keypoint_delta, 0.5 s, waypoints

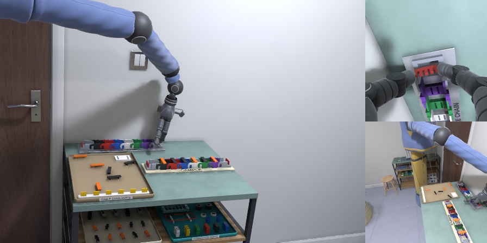R -55 656 1897, -22 97 3, 4 4 -100, 80, tips 0 -27 176, 15 26 179, -15 126 156. Base. Camera 717, 3 29 96, 100 -10 0

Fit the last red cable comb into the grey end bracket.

R495506506515508478513500506t500511497i500485496m500501498 B500500499
